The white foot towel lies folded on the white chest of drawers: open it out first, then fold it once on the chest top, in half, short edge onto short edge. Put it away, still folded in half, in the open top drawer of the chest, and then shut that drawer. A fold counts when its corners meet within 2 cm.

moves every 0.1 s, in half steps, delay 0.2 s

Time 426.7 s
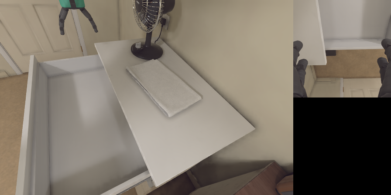C549 R428572416500600500410500456126t518426647i518574647m482574647r482426647e420511392

hold
R515500491500506500500
R540500477500518500500
R567500461500530500500
R588500449500538500500
R599500441500544500500
R601500440500544500500
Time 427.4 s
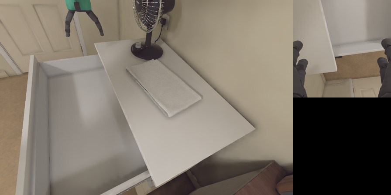C549 R442572408500600500403500476126t518426647i518574647m482574647r482426647e433511385

R603500440500544500500
R603500440500546500500
R601500440500546500500
R601500440498544498500
R601500440498544498500
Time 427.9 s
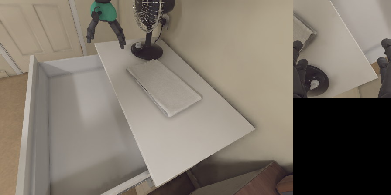C549 R470572392499600501402499520126t518426647i518574647m482574647r482426647e458511369

R601500440500544500500
R603500440500544500500
R603500442500544500500
R601500442500544500500
R601500440500546498500
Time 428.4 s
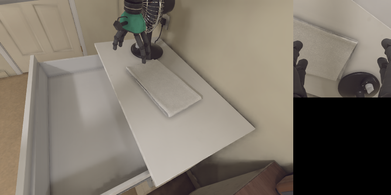C549 R499572375499600500419499559126t518426647i518574647m482574647r482426647e484511355

R586500449498538498500
R563500463498526500500
R538500479500516500500
hold
hold
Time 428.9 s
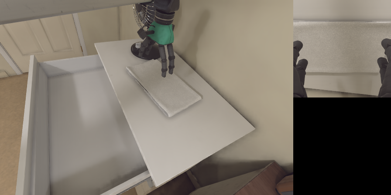C549 R519572363500600500442500581126t518426647i518574647m482574647r482426647e502511345

hold
R504500502
R523500518
R542500533
R551500540
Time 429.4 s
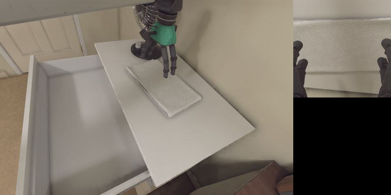C549 R522572364500600500442500581126t518426647i518574647m482574647r482426647e505511346

R549500538
R530500522
R510500507
hold
hold
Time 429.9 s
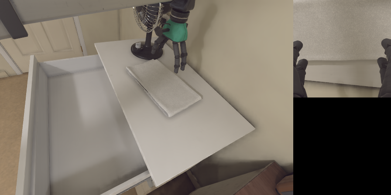C549 R531572372500600500442500581126t518426647i518574647m482574647r482426647e514511354

hold
R500508500e500508500
R500522500e500522500
R500538500e500536500
R500548500e500542500
R500558500e500544500
